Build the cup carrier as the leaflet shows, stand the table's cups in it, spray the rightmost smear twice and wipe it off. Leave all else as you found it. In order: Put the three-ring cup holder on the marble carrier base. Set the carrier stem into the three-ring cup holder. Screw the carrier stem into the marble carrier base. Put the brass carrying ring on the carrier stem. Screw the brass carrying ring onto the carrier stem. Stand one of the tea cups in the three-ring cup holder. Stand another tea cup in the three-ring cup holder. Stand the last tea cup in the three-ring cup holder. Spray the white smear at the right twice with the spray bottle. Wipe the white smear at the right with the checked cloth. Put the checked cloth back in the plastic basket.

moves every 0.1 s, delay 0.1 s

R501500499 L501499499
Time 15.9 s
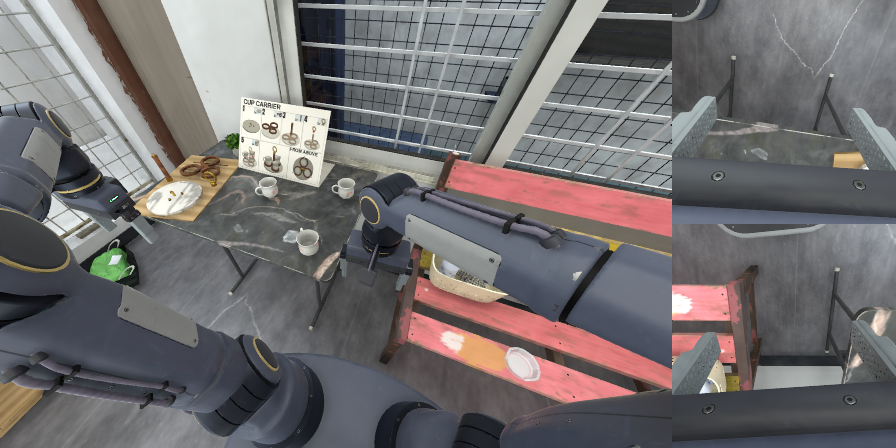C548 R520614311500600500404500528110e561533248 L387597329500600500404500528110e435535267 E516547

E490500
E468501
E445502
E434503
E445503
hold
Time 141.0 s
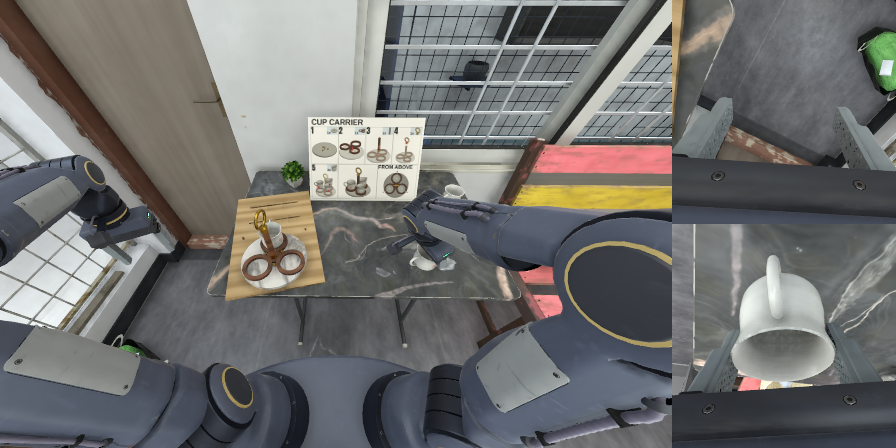C548 R564632338538590521452500588068e555532264 L384618328500600500410500457084e415539259 E500548

R443493502500458501500
R444494501500459501500
R442493501500459500500
R441492499500459500500
R440492499500458500500
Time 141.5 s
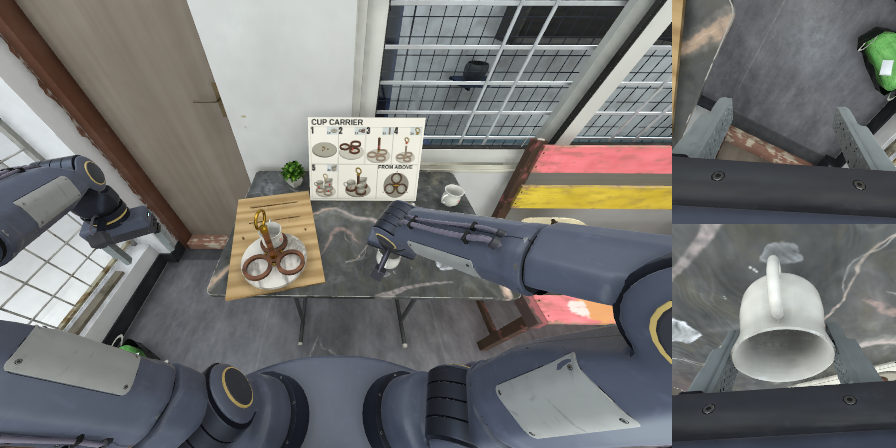C548 R535629339515590541406500533068e560532259 L384618328500600500410500457084e415539259 E500548

R441492499500459501500
R442493499500459501500
R442492500500459500500
R442492499500459500500
R442493498499459500500
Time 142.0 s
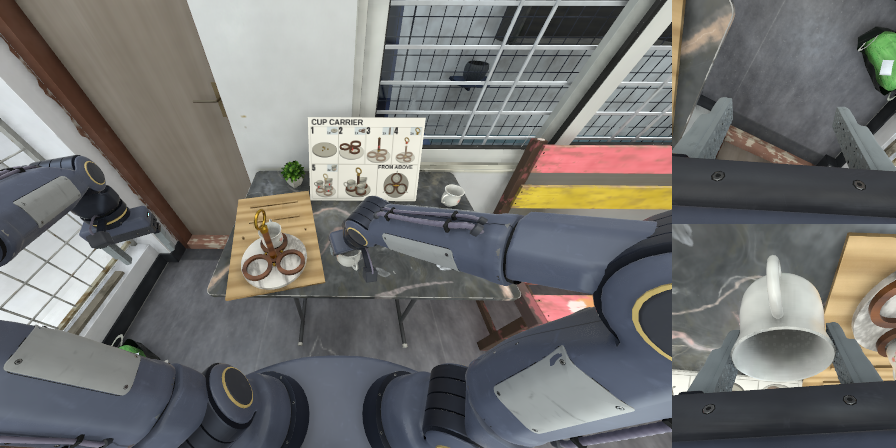C548 R504625339484590540408501461068e558533264 L384618328500600500410500457084e415539259 E500548

R441493498499458500500
R443494499500460501500
R450500500500467501500
R460507501500475501500
R473511502500485500500
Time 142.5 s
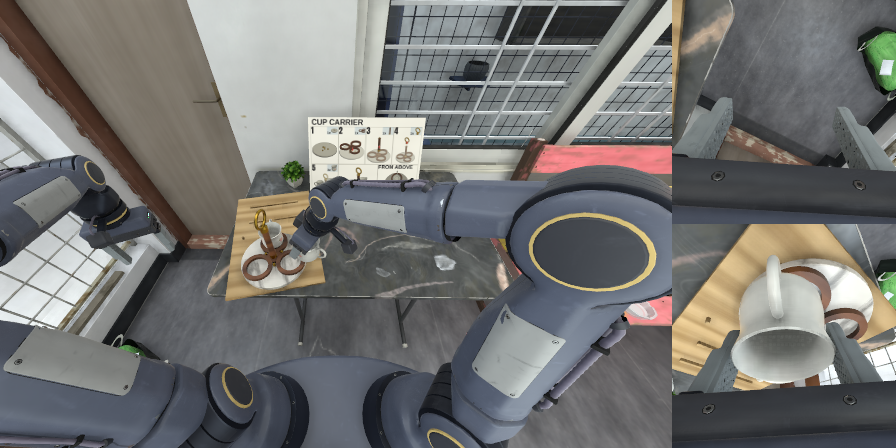C548 R475623338463591520454501411068e551536280 L384619328500600500410500457084e415539259 E500548

R485511502500493500500
R494507501
hold
hold
hold
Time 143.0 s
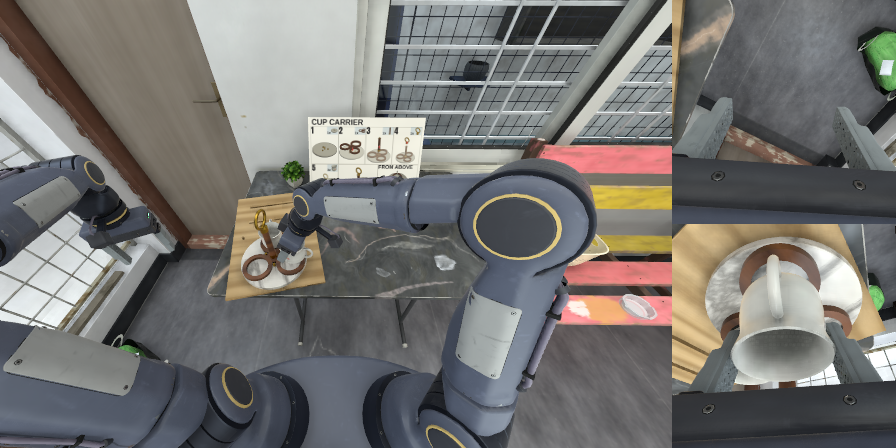C548 R467627339460591515467501406068e546539287 L384618328500600500410500457084e416539259 E500548

hold
hold
R502498499
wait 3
R498503501
R495507502
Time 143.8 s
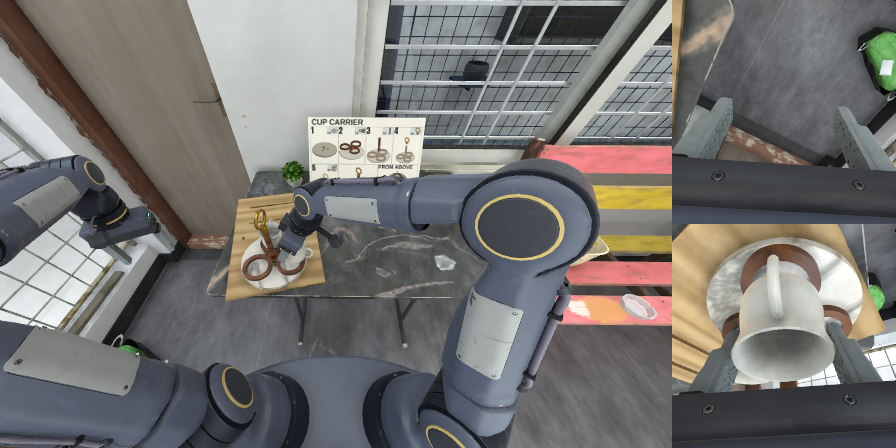C548 R467627339460591515467501406068e546539287 L384619328500600500410500457084e415539259 E500548

R491512504
R489515504499500500500
R491517502
R495517501
R499514500
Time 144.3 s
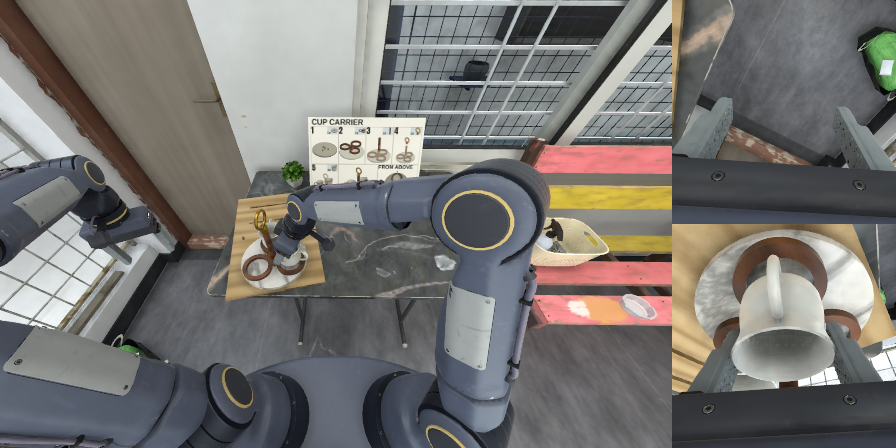C548 R463634341460591514467500406068e541542291 L384619328500600500410500457084e416539259 E500548

R502511499
R502507498
R501505498
hold
hold
R501499499500500500500
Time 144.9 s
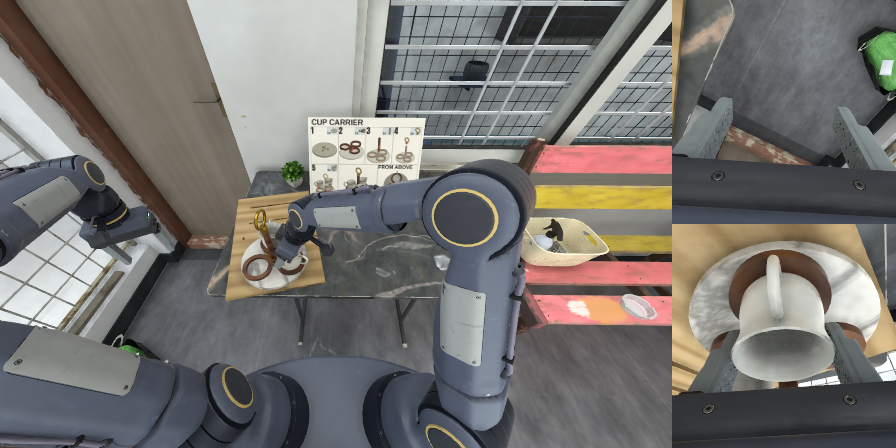C548 R462638341460591514467500406068e539543294 L384619328500600500410500457084e415539259 E500548

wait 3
R500499500500500500516
hold
hold
R501499499
hold
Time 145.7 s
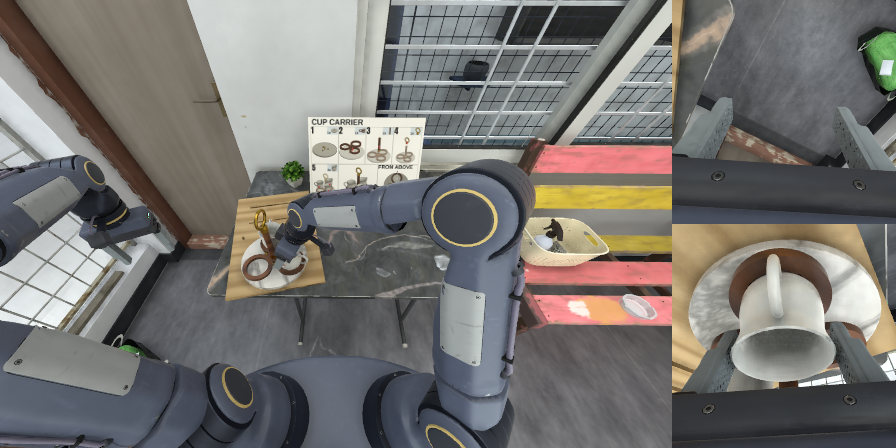C548 R462638341460591514467500406082e539543293 L384618328500600500410500457084e416539259 E500548

hold
L501499500500500500506
R503496499 L504499504501503500500
R505492498 L507500510503507500500
R509482497500499501500 L511502522506513500500
R512472495 L514505534509519499500
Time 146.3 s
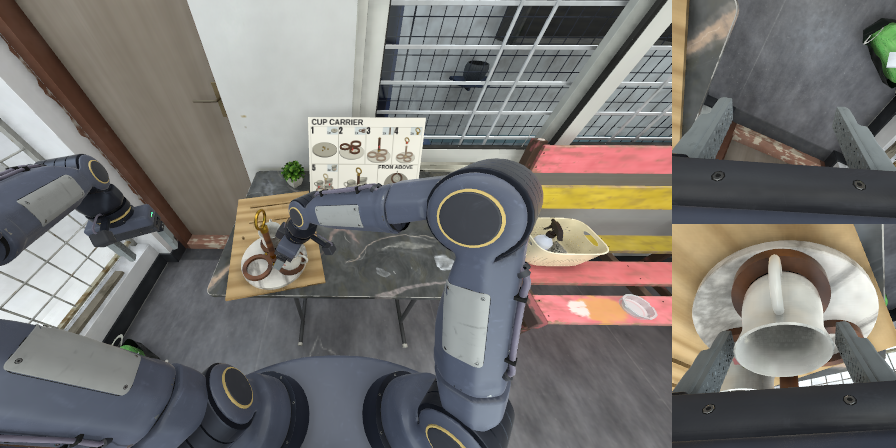C548 R463636341460591514467500406084e540543293 L386619331500600502407501463089e415539259 E500548

R520468495500502500500 L517507543511525499500
R527473495499505499500 L519508546512527499500
R537481496498510498500 L521508548512528499500
R547489497497514497500 L523508550513529499500
R553495497497517496500 L523507550513529499500
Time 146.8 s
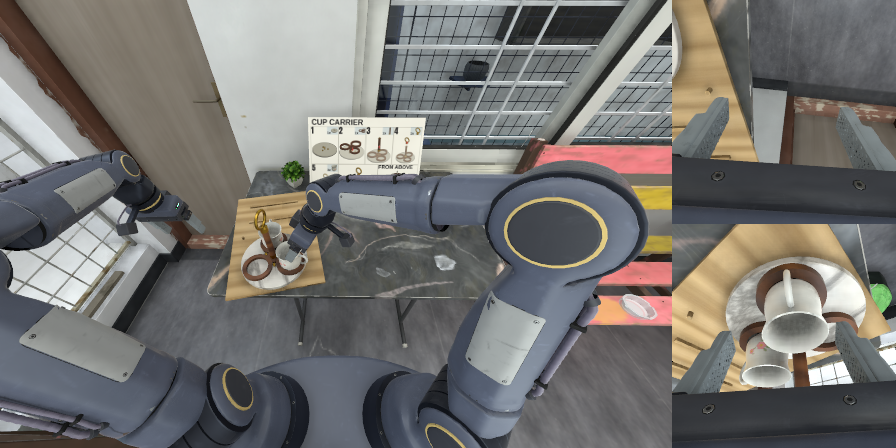C548 R477624339463591516458499409084e551538284 L395623354507598519400506507090e411543268 E500548

R557497497496518496500 L523506548513529499500
R557497497496518496500 L521506545512527499500
R558497497496518496500 L519506542511524499500
R559498496497519496500 L515505533509519499500
R559499497497519496500 L510503521506513499500
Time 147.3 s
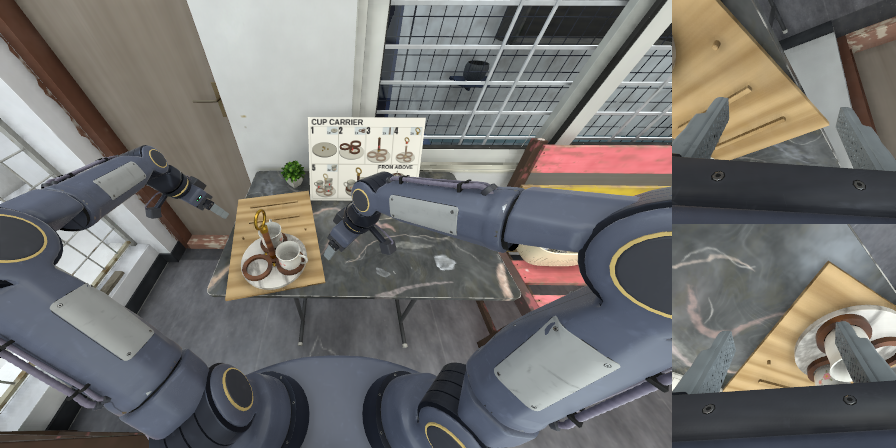C548 R505622338474595520432497427084e564535271 L405627377522592532415502553090e404552282 E500548

R560498497496519496500 L505501510504507500500
R561498497496519496500
R559499496496518496500
R559499496496518496500
R559498496495519497500
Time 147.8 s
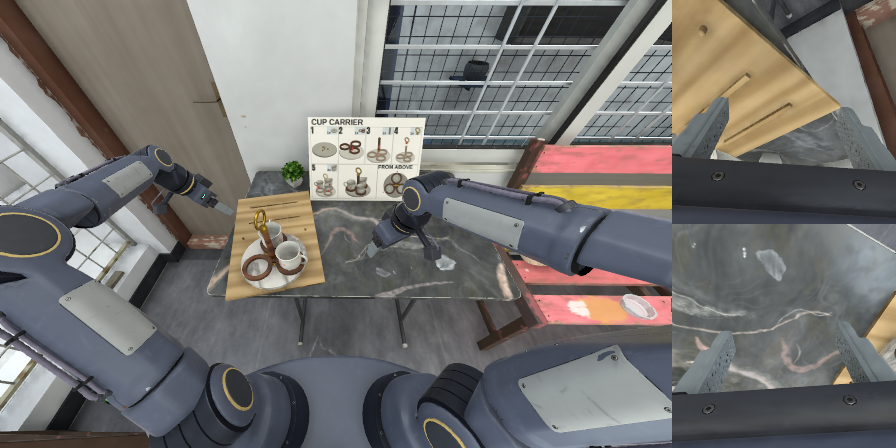C548 R535622337487597520412498453084e574535260 L407627382525591534420499561090e402556286 E500548

R558498495495519498500
R559498494495519499500
R558499494495518499500
R558499495495518499500
R557498496495519499500
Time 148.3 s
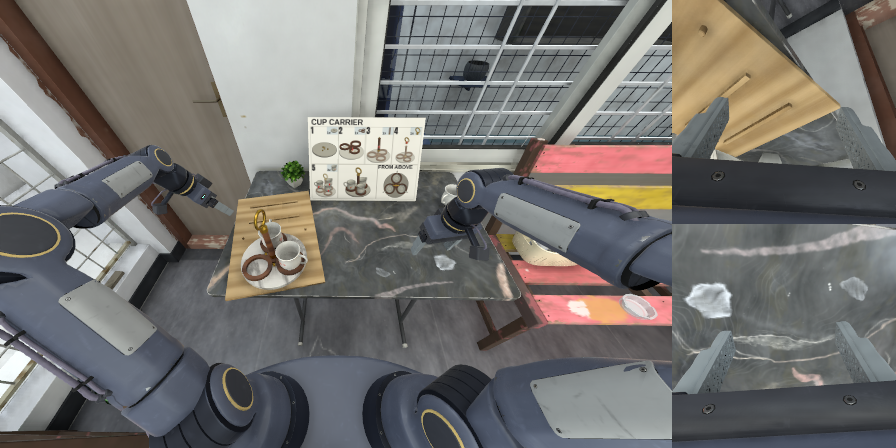C548 R565621334495599514401497485084e579536253 L407628382525591534420499560090e402556286 E500548

R557497495495519499500
R558497494495519500500
R558498494495519500500
R556498495495518500500
R555498495495518499500
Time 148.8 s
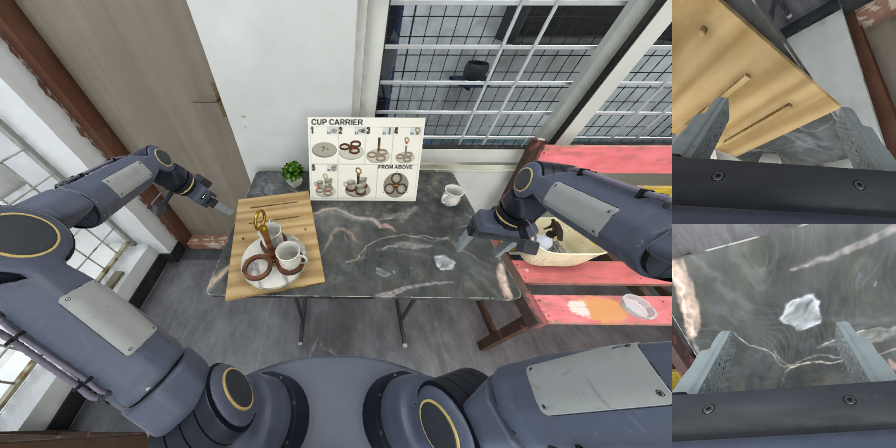C548 R594620332498600506402497518084e579536255 L407627382525591534420499560090e402556286 E500548

R551498495495517499500
R539498496496513499500
R526499497498509500500e497501517
R513499498
hold
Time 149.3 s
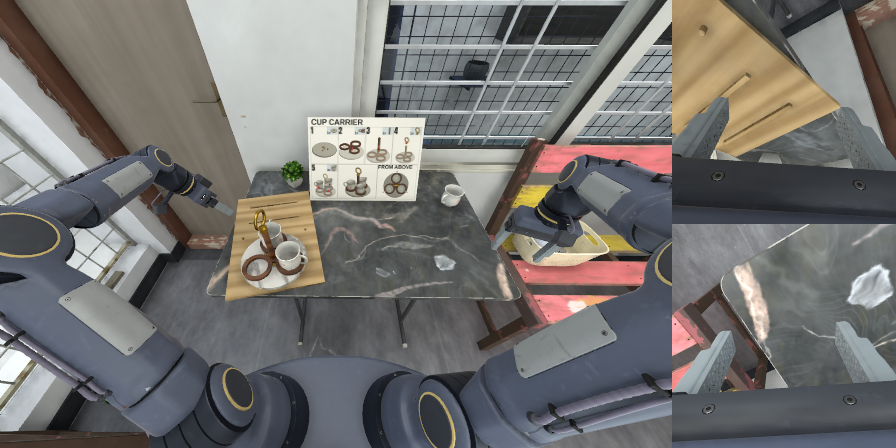C548 R614620330499600500409499541084e578537265 L407628381525591534420499560090e401556286 E500548

R501499499500500499500
R500500499
hold
hold
L500499500
R499500499
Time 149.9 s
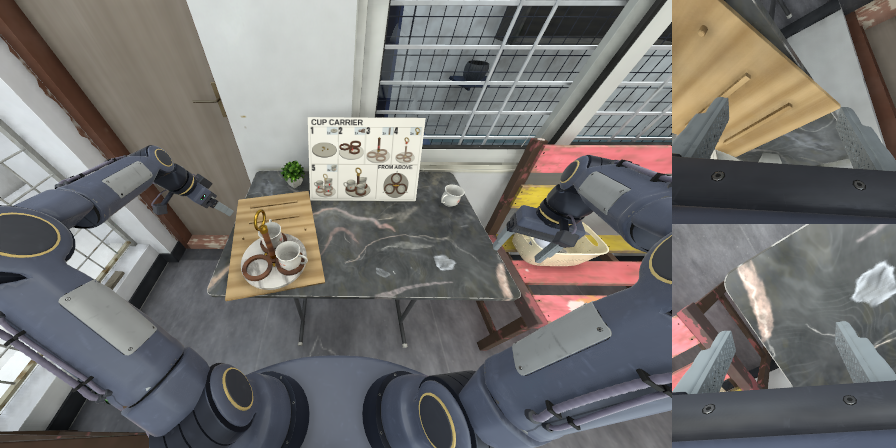C548 R615620330500600500409500541084e577537266 L407628381525591534420499560090e401556286 E500548

hold
hold
hold
B500499499
B501494497
L500499499 B503486494
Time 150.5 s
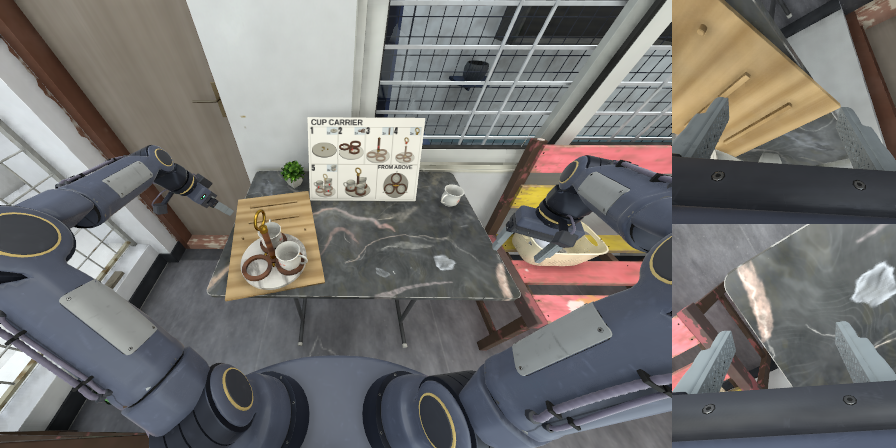C548 R615620330500600500409500541084e577537266 L407628382525591534420499560090e401556286 E500548

B505477491
B506470487
B507462483
B509455479
B510447476
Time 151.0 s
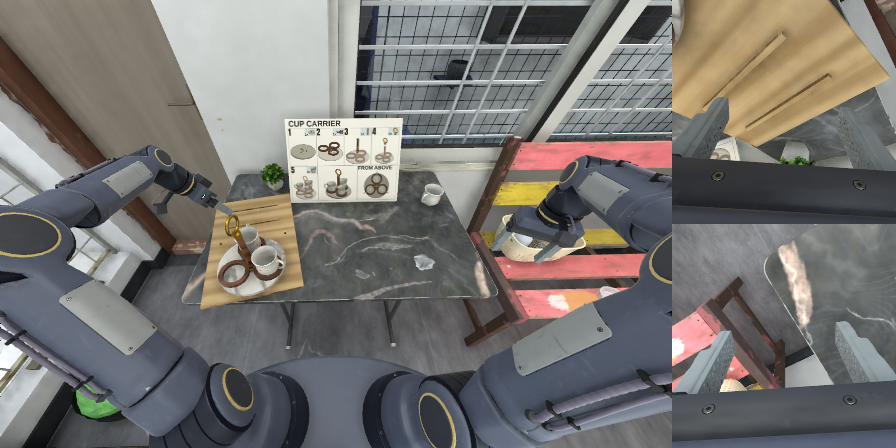C548 R615620330500600500409500541084e575537266 L407628382525591534420499560090e399556285 E500548

B511441474
B511436472
B512432470
B513429468
B513427468
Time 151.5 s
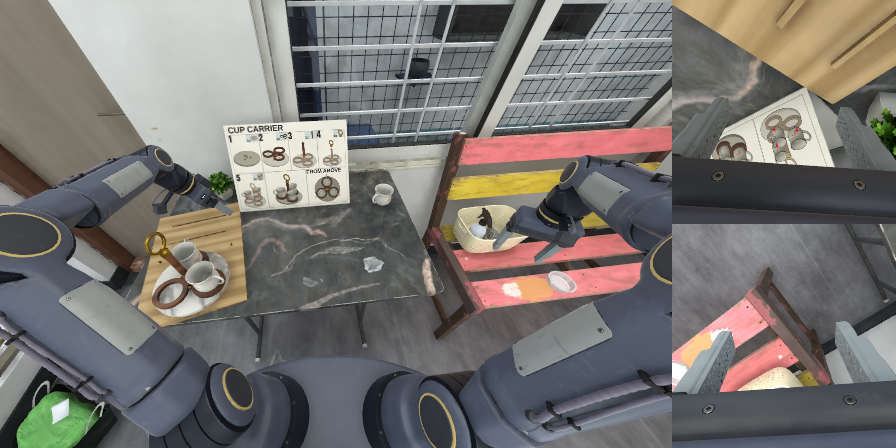C548 R615620330500600500409500541084e573537266 L407628382525591534420499560090e397556284 E500548

B513425467
B513425467
B513427467
B513429468
B513431469
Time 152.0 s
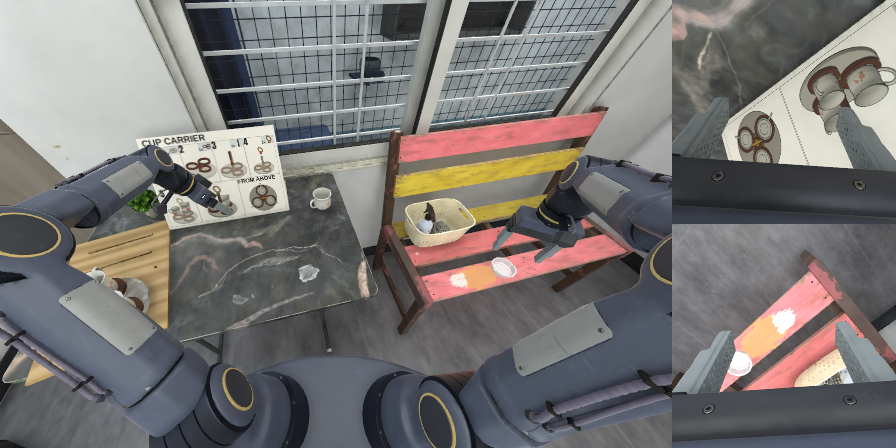C548 R614620330500600500409500541084e573537266 L407628382525591534420499560090e397556284 E500548

B512434471
B511439473
B510444475
B509450478
R499499499 B508458481
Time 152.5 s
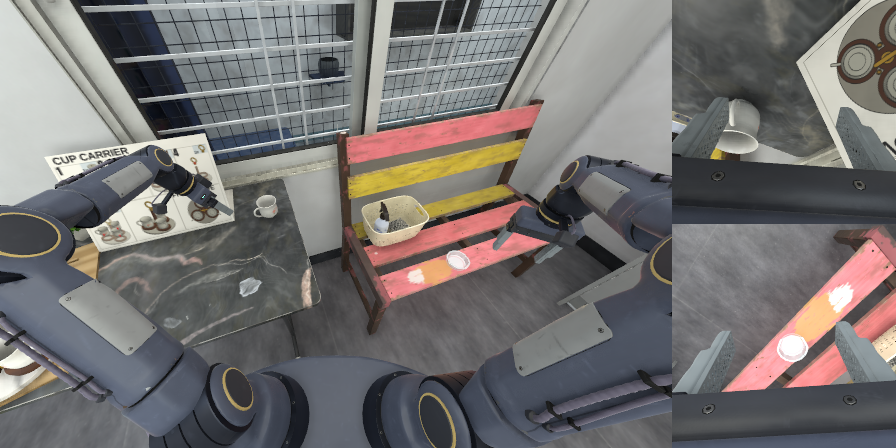C548 R614620330500600500409500541084e574537266 L406628382525591534420499560090e398556284 E500548

B507466485
B505474488
B504482492
B502491496
hold
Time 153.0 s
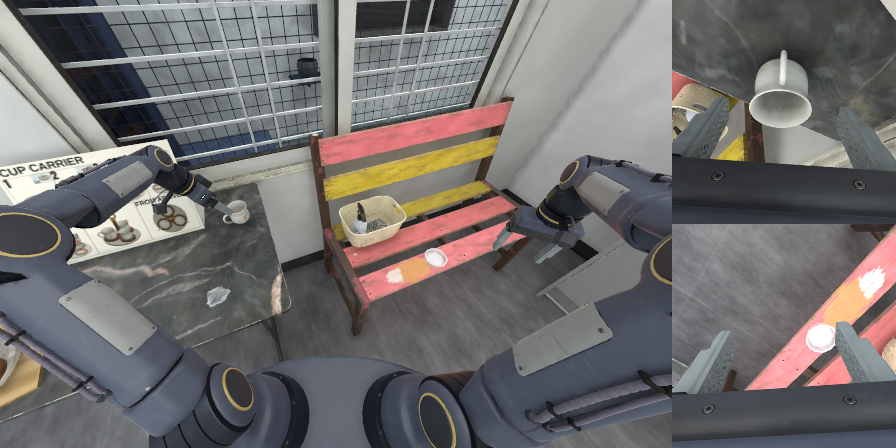C548 R614620330500600500409500541084e576537266 L406627382525591534420499560090e400556286 E500548

hold
hold
hold
hold
L502502502
L505506506
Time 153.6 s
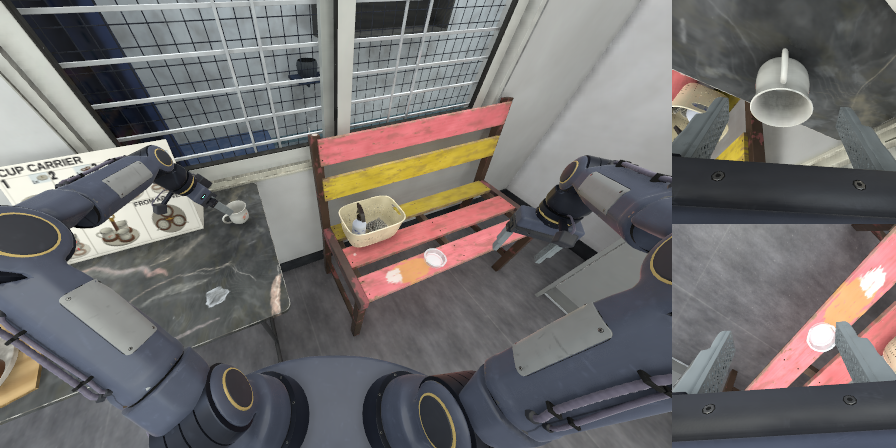C548 R615620330500600500409500541084e577537266 L407628382525591534420499560090e401556286 E500548

L510512512500499500500
L513516516
L515520516500498499500
L514521514
L511523512
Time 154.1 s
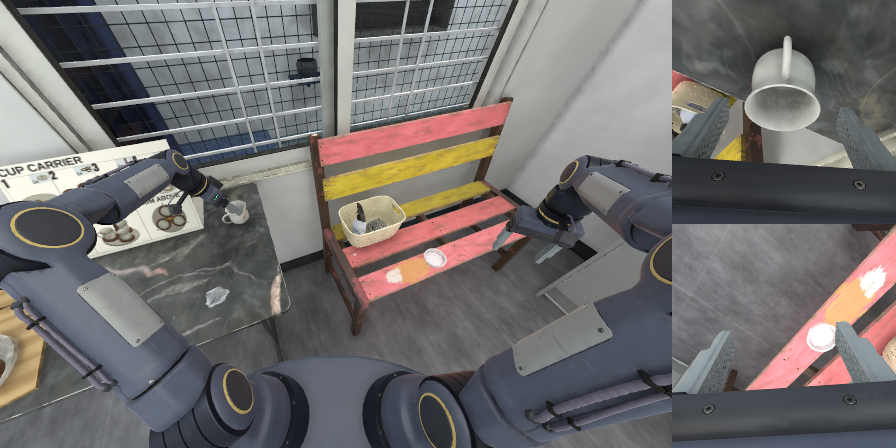C548 R615620330500600500409500541084e577537266 L411634388525591534419500559090e402560292 E500548

L508521509
L505516506
L503510504
L501504502
hold
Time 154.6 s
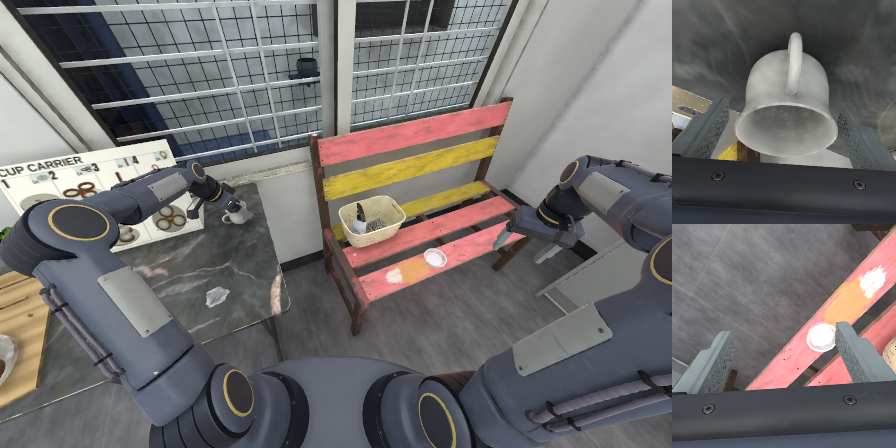C548 R615620330500600500409500541084e577537266 L415644393525591534419500559090e402565298 E500548

L500499499
hold
L500499499500500500460
L500499499500500500460
L500499499500500500460
hold
L500499499500500500460
L500499499500500500460
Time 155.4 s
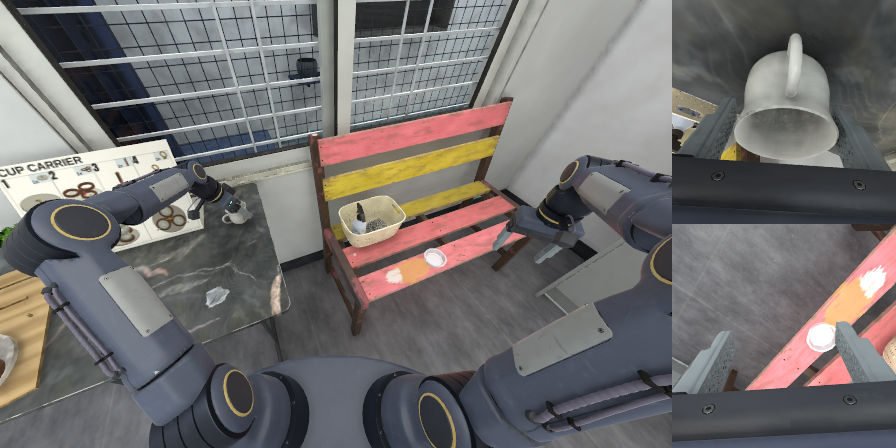C548 R615620330500600500409500541084e577537266 L415644393525591534419500559070e402565299 E500548

L500499499500500500490
L500495499500500500490
L500489499500501500490
L498480494500502500500
L496475486500504500500
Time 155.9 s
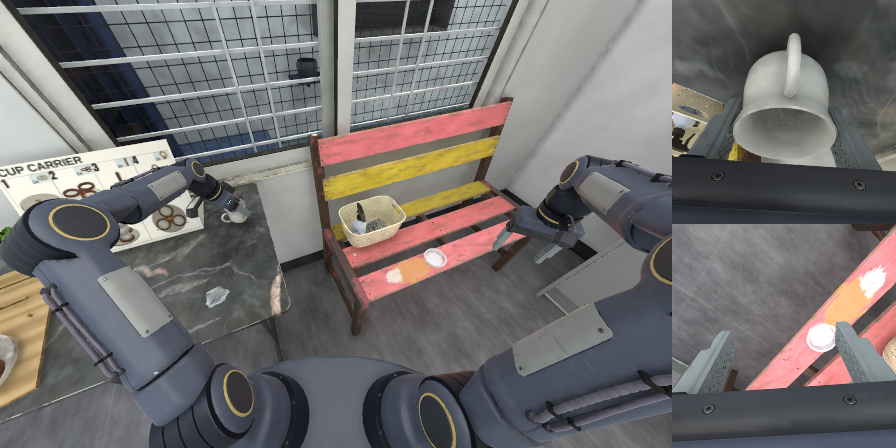C548 R615620330500600500409500541084e577537266 L415642392525591534420500559068e402564298 E500548

L492472475500508500500
L489471466500512500500
L488472459500514500500
L488473455500516500500
L487475454500516500500
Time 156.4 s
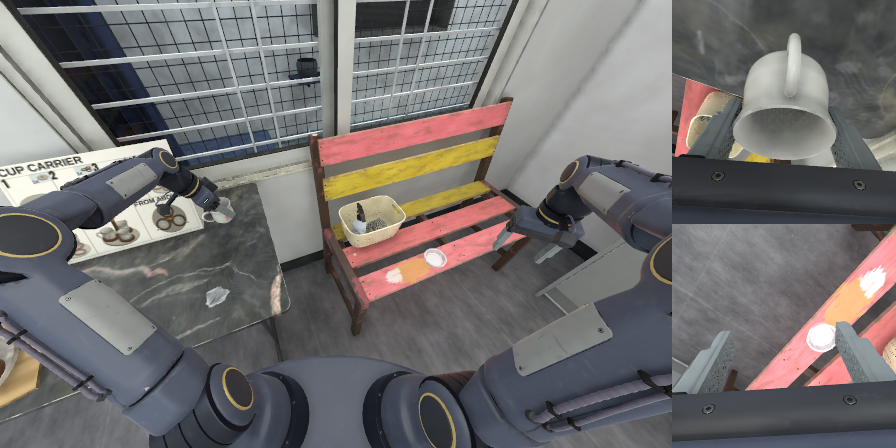C548 R615620330500600500409500541084e577537266 L411628378530591529431500572068e401557286 E500548

L487476455500516500500
L487475456499516500500
L487474456499516500500
L487475457499515500500
L489479461500513500500
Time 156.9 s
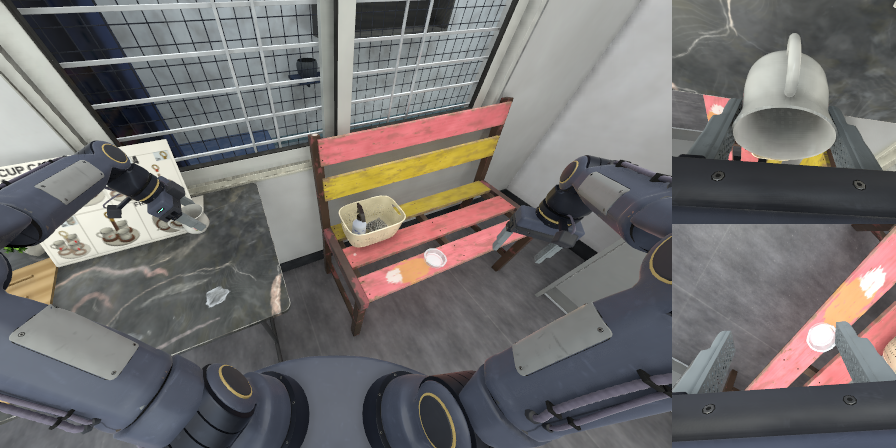C548 R615620330500600500409500541084e577537266 L404616355537591520454500589068e402549271 E500548

L491484469500510500500
L494490480500507499500
L497494490
L499497496
hold
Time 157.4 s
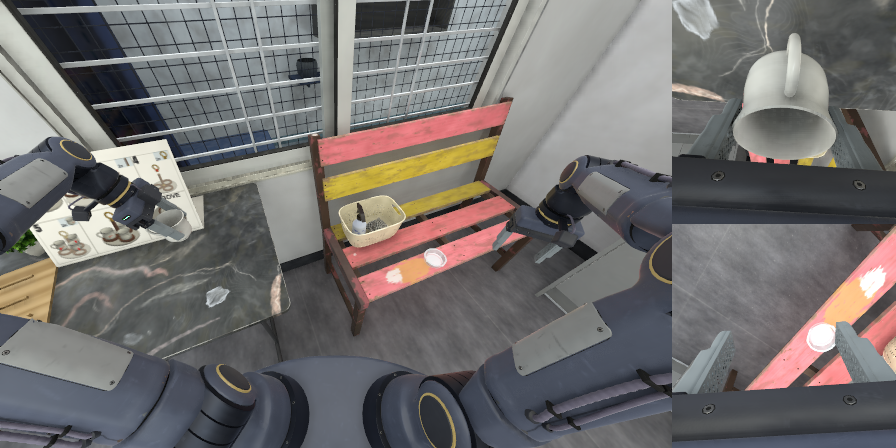C548 R615620330500600500409500541084e577537266 L401610344540591515466500594068e405545263 E500548

hold
hold
B500503506
B500507516
B500513529
B500519541
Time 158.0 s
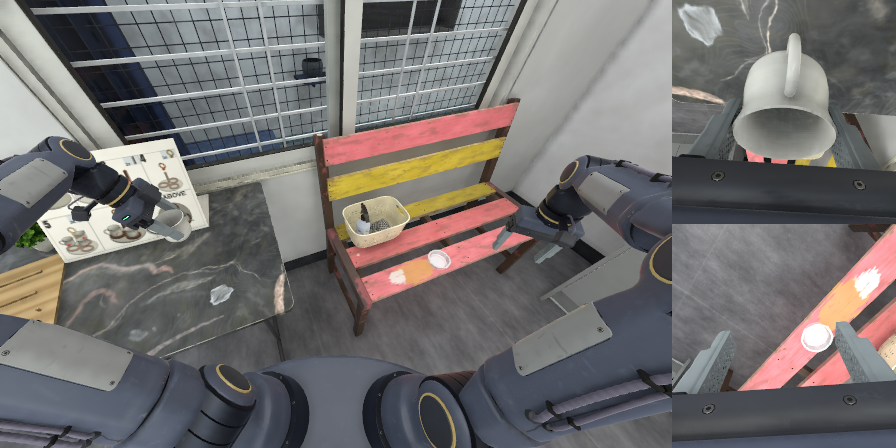C548 R614620330500600500409500541084e578537265 L401610344540591515466500594068e406545264 E500548

B499524552
B499528561
B499531570
B499534576
B498536581
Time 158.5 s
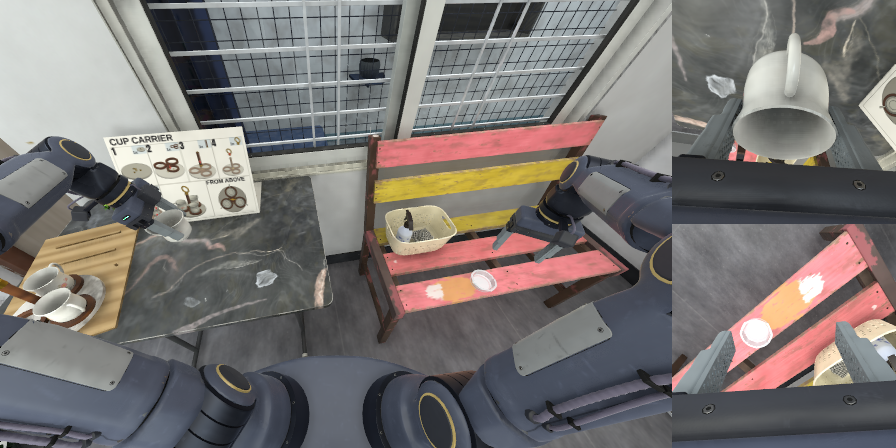C548 R615620330500600500409500541084e580537264 L401610344540591515465500594068e408545266 E500548

B498538584
B498538584
B498537581
B498535578
B498533573
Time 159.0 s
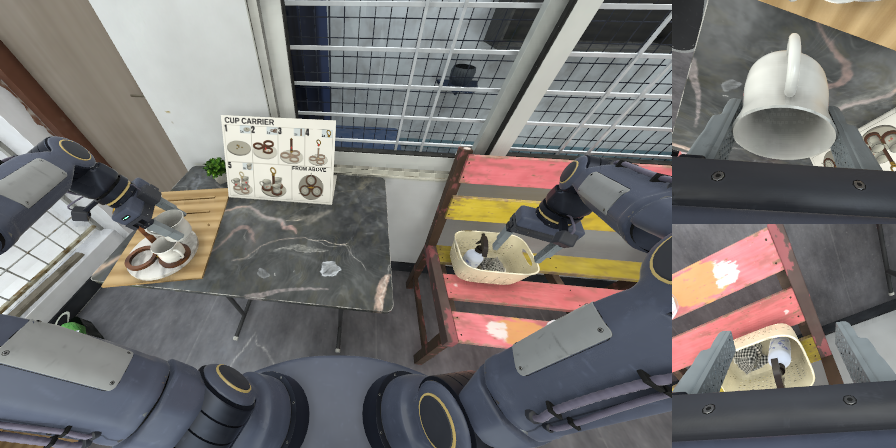C548 R615620330500600500409500541084e580537263 L401610344540590515465500594068e408545266 E500548

B499529565
B499526557
B499520545
L501499499500501501500 B500516534
B500509521
